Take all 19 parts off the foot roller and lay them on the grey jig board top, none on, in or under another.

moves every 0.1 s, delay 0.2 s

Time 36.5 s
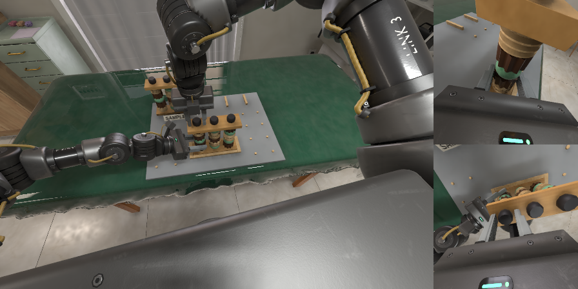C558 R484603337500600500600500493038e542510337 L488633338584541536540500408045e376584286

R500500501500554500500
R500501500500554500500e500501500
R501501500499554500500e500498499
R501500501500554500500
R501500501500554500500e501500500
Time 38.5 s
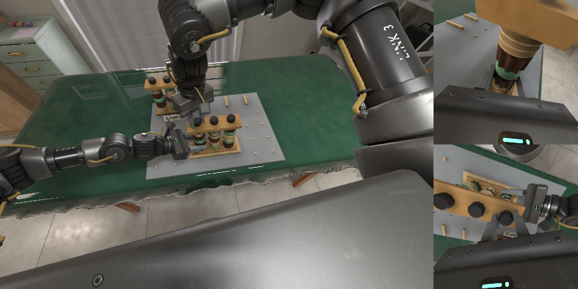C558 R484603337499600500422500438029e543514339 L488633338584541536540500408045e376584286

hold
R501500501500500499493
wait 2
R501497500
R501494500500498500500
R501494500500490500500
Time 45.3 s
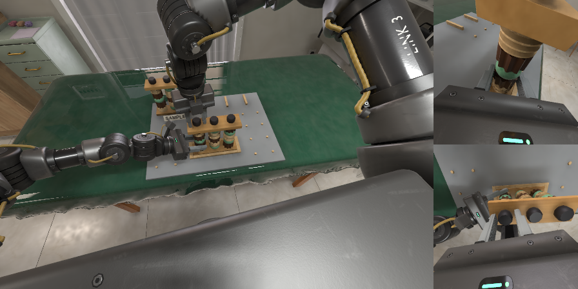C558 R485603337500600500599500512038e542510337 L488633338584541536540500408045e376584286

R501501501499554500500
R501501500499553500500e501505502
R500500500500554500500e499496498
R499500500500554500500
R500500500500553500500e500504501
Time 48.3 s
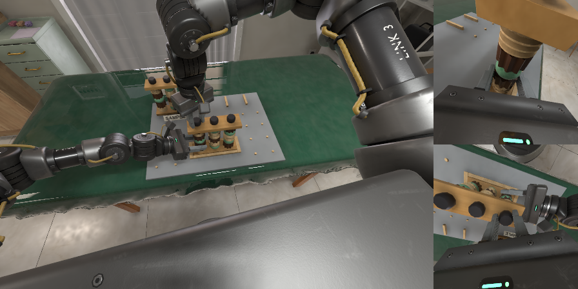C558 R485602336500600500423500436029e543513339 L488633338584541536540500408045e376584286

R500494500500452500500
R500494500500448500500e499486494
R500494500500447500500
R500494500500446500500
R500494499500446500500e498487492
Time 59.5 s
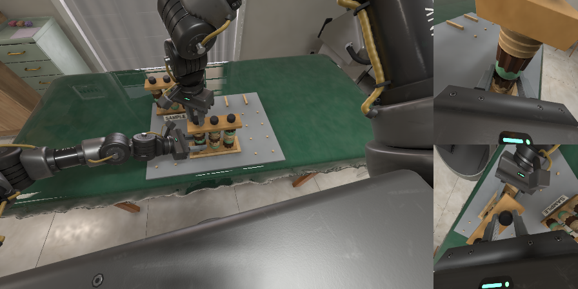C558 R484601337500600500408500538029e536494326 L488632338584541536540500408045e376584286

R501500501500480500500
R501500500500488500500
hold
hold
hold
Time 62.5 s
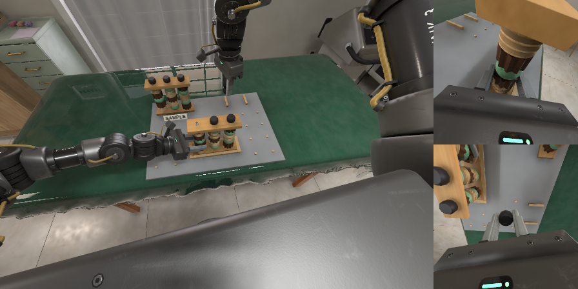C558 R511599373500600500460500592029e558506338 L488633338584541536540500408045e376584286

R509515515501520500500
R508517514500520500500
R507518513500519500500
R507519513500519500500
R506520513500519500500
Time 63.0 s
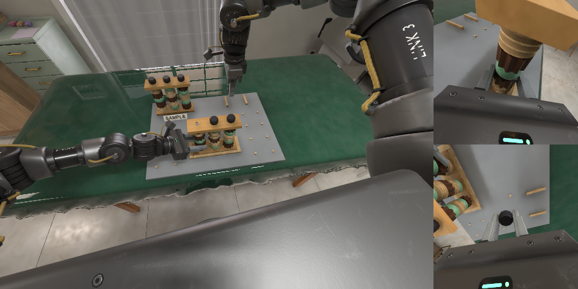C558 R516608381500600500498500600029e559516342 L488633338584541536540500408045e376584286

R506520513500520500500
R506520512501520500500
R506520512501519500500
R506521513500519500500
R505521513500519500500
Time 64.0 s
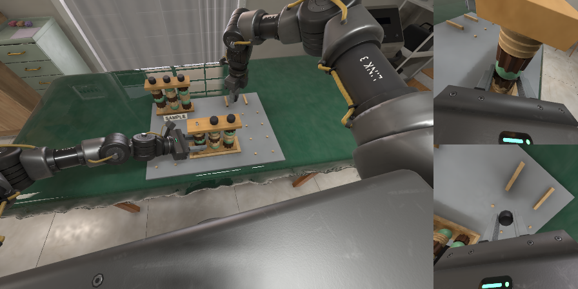C558 R521628393500600500564500577029e557536347 L488633338584541536540500408045e376584286

R502532504500510500500
R501528502500509500500
R500521501500507500500
R499514501500505500500
R499507501
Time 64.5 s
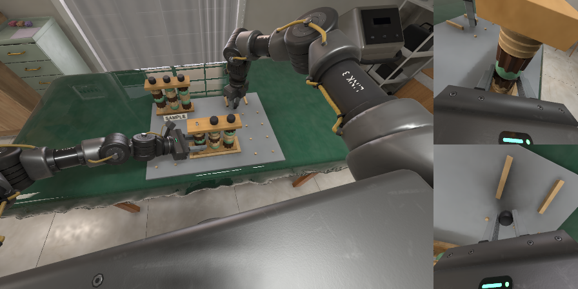C558 R522642394500600500577500564029e555547347 L488633338584541536540500408045e376584286

R500503500501501500500
hold
R500500500500500500500
hold
hold
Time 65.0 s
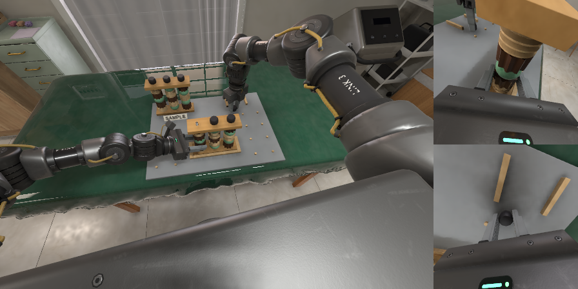C558 R522644394500600501578499562029e555548348 L488633338584541536540500408045e376584286

R500501500
R500502500
R500503500
R500503500
R500503500
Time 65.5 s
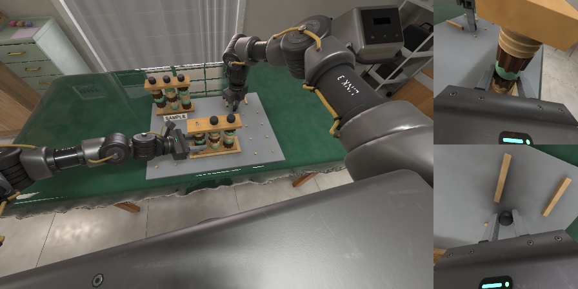C558 R522644394500600500578500563029e554549348 L488633338584541536540500408045e376584286

R500503500
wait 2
R500501500
R500500500500500500514
R500499500500500500511
hold
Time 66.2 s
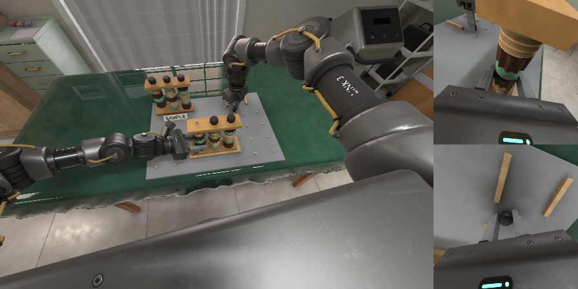C558 R522645394500600500578499563029e554549348 L488633338584541536540500408045e376584286

hold
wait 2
R500495501500501500500
R500489500500503500505
R500482500500506500500
R499479499499509500500
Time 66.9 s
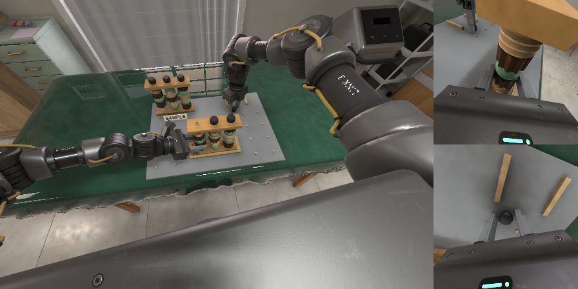C558 R522643394500600501579499562040e554548347 L488633338584541536540500408045e376584286

R498478496499514500500
R496480493500518500500
R497481492500520500500
R496481493500520500500
R496480493500520500503
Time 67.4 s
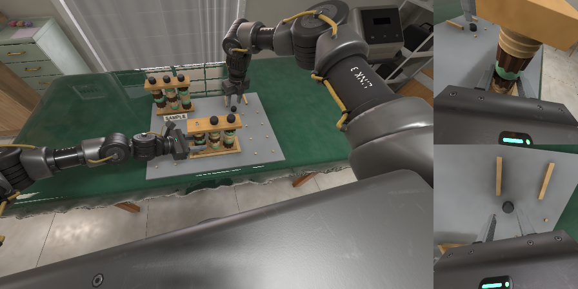C558 R520632391500600500592500539045e558541348 L488633338584541536540500408045e376584286

R496480492499520500500e504483498
R497481492499520500500
R497481491500520500494e502480497
R497481492500520500500
R497480492500520500500e502482497
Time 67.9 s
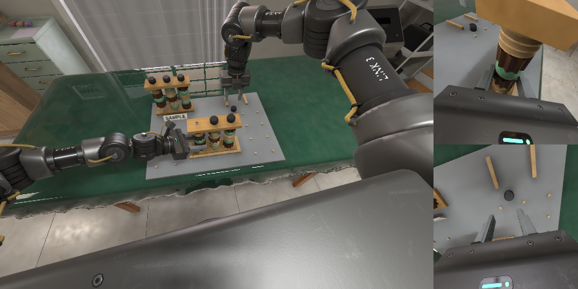C558 R519621387500600500600500504048e561533347 L488632338584541536540500408045e376584286

R496481491499520500500e501483497
R495481490499520500500e501481496
R495483489500520500500e501482496
R494483489500520500500
R495484489500520500500e500485495
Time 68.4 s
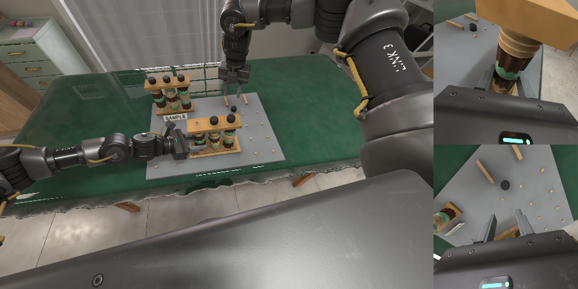C558 R517612383500600500596500471042e561526345 L488633338584541536540500408045e376584286

R494485488499520500500
R494485487499520500500e501486496
R494486486500521500500e501484495
R494488486500520500500
R494490485500520500500
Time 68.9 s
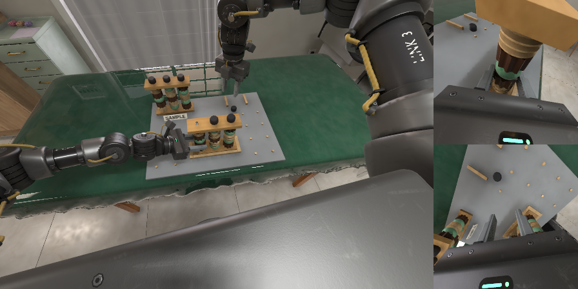C558 R513603376500600500577500436042e562517342 L488633338584541536540500408045e376584286

R494490486500520500500e501488496
R495491485499520500500
R494491483499520500500e501490496
R494493482500520500500e500490495
R493494482500521500500e499487494
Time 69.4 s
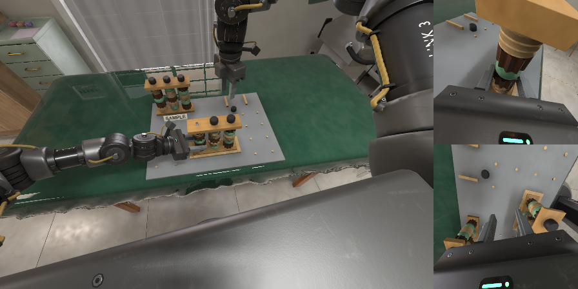C558 R511599369500600500552500415042e563513341 L488633338584541536540500408045e376584286

R493494481499521500500
R492494481499520500500
R492495482500520500500
R492494482500520500500e497490495
R492494481500520500500e496487493
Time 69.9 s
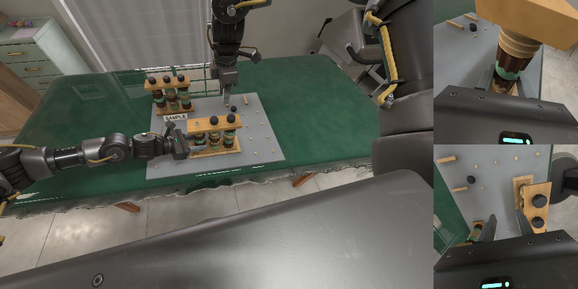C558 R507595359500600500518500402042e563509339 L488633338584541536540500408045e376584286

R492493481500520500500
R493495482499520500500
R493495482499520500500
R492494481499520500500
R492494482500520500500e496492496
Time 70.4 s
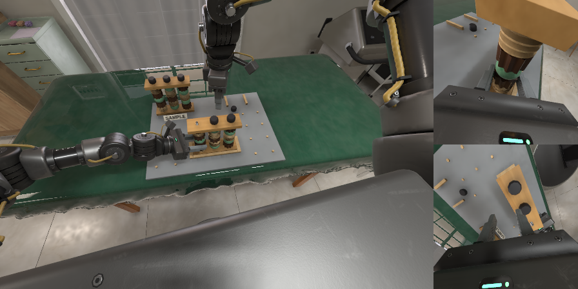C558 R502592348500600500479500402042e561505337 L488632338584541536540500408045e376584286

R493496484500520500500e494487493
R494500485500520500500
R495506487499520500500
R497514492499519501500
R499520497500517501500e497512507
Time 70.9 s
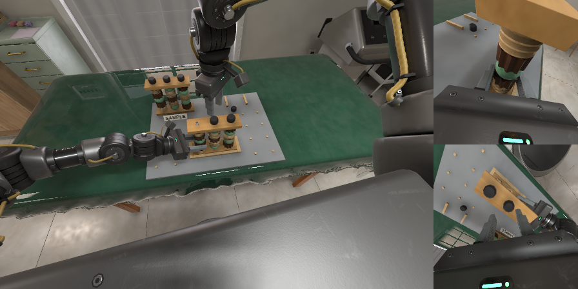C558 R499590340500600500448500414042e558502335 L488633339584541536540500408045e376584286

R500523499500515500500
R499521500500514500500
R500518501500512500500
R501514501500509500500
R501508501500505500500
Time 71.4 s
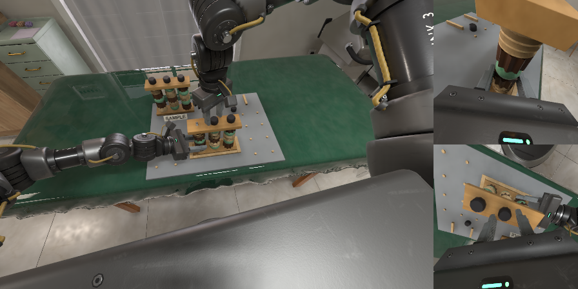C558 R498602339500600500425500434042e556510339 L488633338584541536540500408045e376584286

hold
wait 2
R500500500500500500493
hold
hold
R500500500500500500493
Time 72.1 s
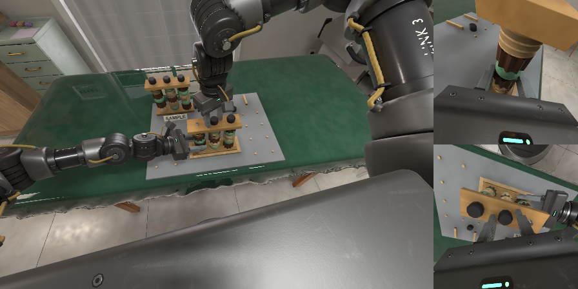C558 R498604339500600500422500437042e556512340 L488633338584541536540500408045e376584286

hold
R500500500500500500493
hold
R500500500500500500493
hold
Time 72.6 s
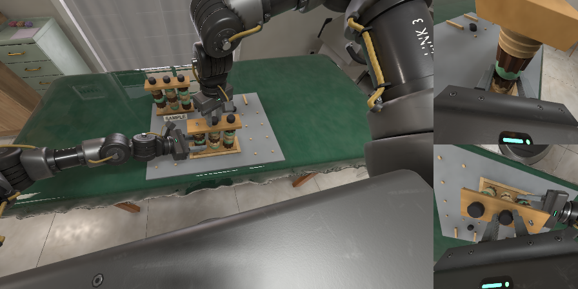C558 R499604339500600500422500438029e556511340 L488633338584541536540500408045e376584286

R499499500
R499498500500488500500
R499498500500467500500
R499499499500451500500e499491495
R499499499500446500500
R500499500500445500500
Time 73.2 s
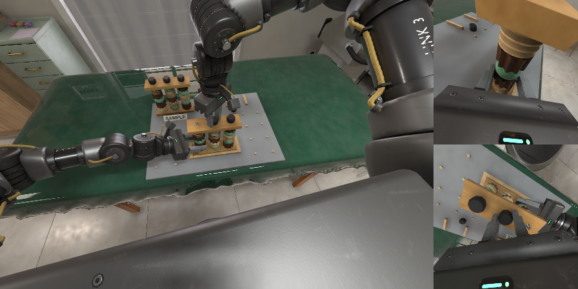C558 R498604339500600500443500418029e555511340 L488633338584541536540500408045e376584286

R500499500499445500500e498491496
R500499500500445500500
R500499500500445500500
R500499500500445500500
R500499499500444500500e496490495
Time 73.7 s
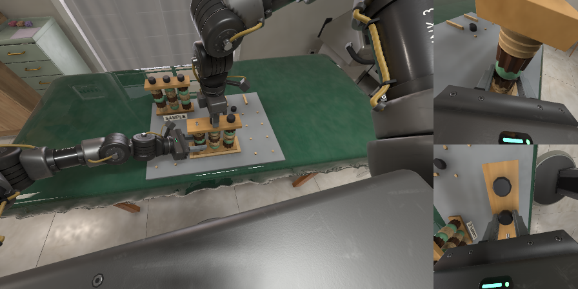C558 R499603339500600500546500411029e554506337 L488633338584541536540500408045e376584286

R500499499500445500500
R500499500500445500500
R500499500500445500500e496492494
R500499500500444500500
R500499500500445500500
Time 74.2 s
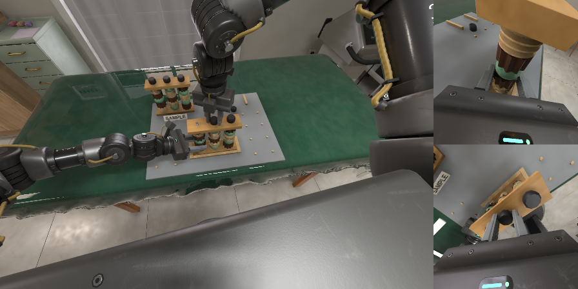C558 R499603339500600500599500490029e553502335 L488633338584541536540500408045e376584286

R500499500500445500500e495491494
R500499500500445500500
R500499500500445500500
R500500500500445500500
R500500500500445500500
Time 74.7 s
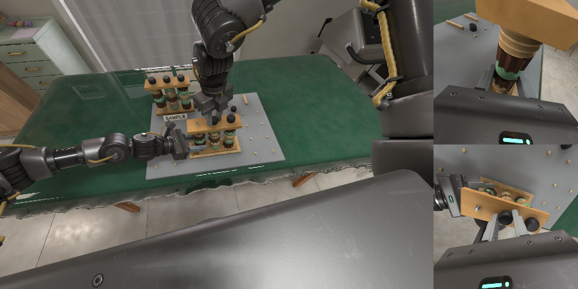C558 R499603339500600500564500577029e551498332 L488633338584541536540500408045e376584286

R500500500500445500500e499499499
R500500500500444500500
R500500500500444500500
R500500500500445500500e500501501
R500500500500445500500
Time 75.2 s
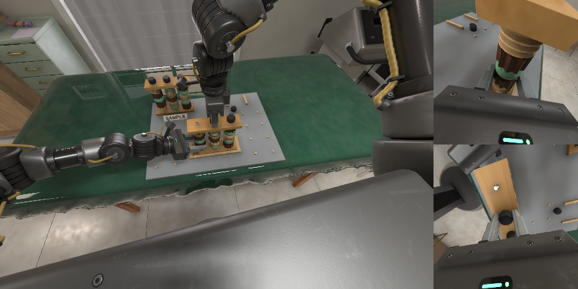C558 R499603339500600500471500596029e550496331 L488633338584541536540500408045e376584286

R500500500500445500500
R500500500500445500500
R500500500500445500500
R500500500500451500500
R500500500500462500500
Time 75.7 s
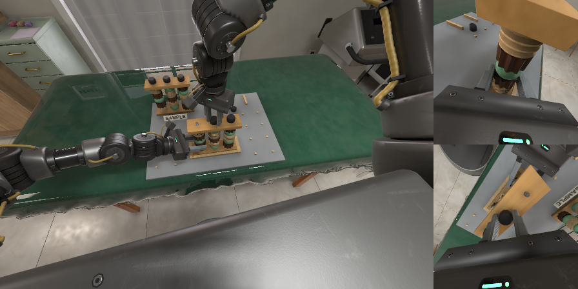C558 R499603339500600500404500528029e549495330 L488633338584541536540500408045e376584286

R500500499500475500500
R500500499500485500500
R500500499500492500500
hold
hold
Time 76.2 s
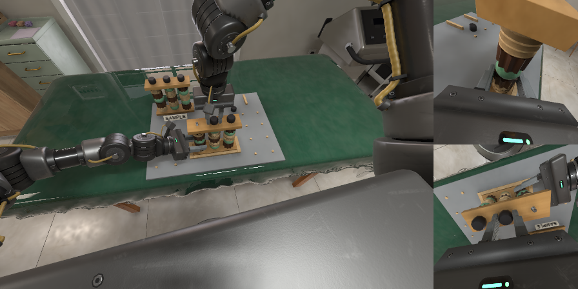C558 R499603339500600500401500486029e548494329 L488633338584541536540500408045e376584286

R500501499
R500501499500500500515
R500501499500500500509
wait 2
R500501501500504500500
R500500501500523500500
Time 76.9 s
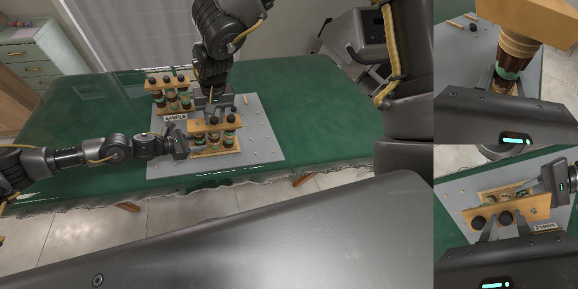C558 R499603339500600500401500484038e548494329 L488633338584541536540500408045e376584286

R500500501500542500500
R501500501500553500500e505505504
R501500501500555500500
R500500500500555500500
R500500500500555500500
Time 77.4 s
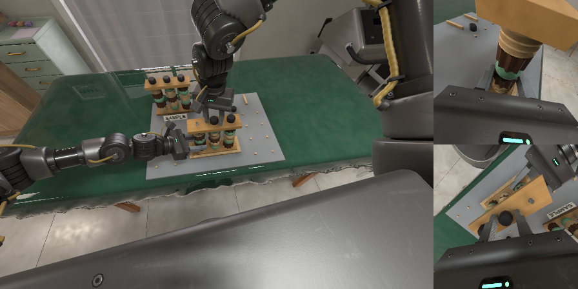C558 R499603339500600500406500533038e549496331 L488633338584541536540500408045e376584286

R500500501500555500500e504506504
R500500501500555500500
R500501500500555500500
R500501500500555500500
R500500501501555500500e502505504
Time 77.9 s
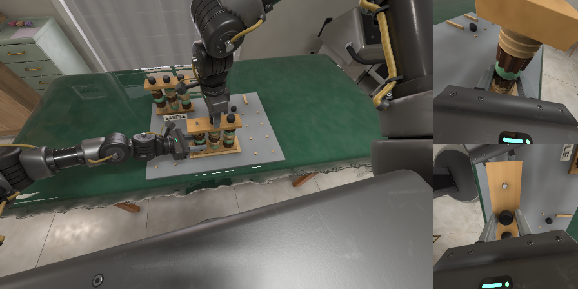C558 R499603339500600500476500597038e551499333 L488632338584541536540500408045e376584286

R500500501501555500500
R500500500500555500500
R500501500500556500500e503507504
R500501500500555500500
R500500500500555500500
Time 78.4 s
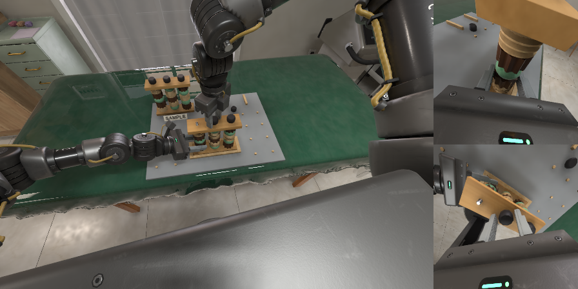C558 R499603339500600500574500567038e554504337 L488633338584541536540500408045e376584286

R500500500500554500500
R500500500500555500500e502506503
R500500501500555500500
R500500501500555500500
R500501500500555500500e502507504
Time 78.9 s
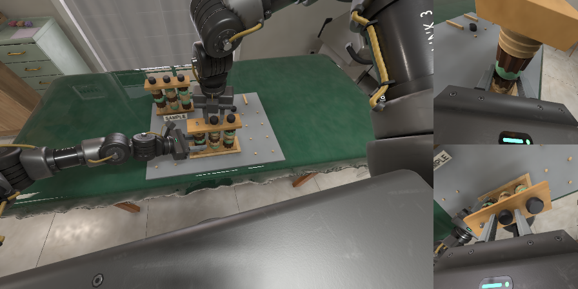C558 R499603339500600500597500475038e555508338 L488633338584541536540500408045e376584286

R500501500500555500500
R501500500500555500500
R500500500500555500500e503506503
R500500501500555500500
R500500501500555500500
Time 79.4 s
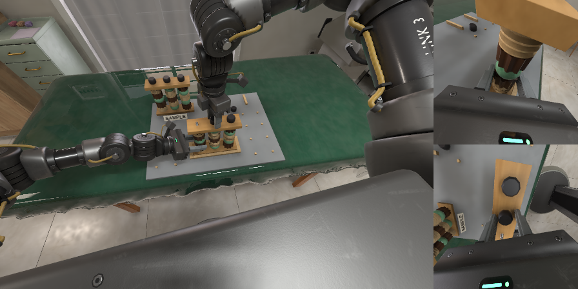C558 R499603339500600500542500409038e556512340 L488633338584541536540500408045e376584286

R500500500500556500500e501500500
R500501500500553500500e499493497
R500500500500544500500
R500500500500532500500
R500500501500520501500
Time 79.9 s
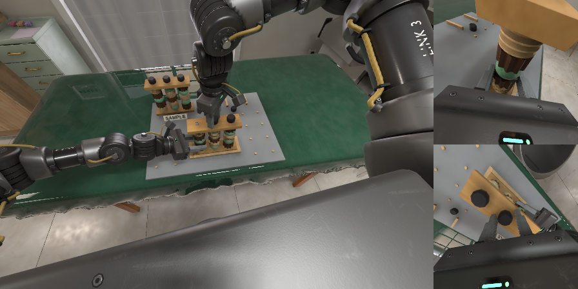C558 R499603339500600500441500419038e556512340 L488633338584541536540500408045e376584286

R500500501500511501500
R500500500499505500500
hold
hold
R500501501500499500493
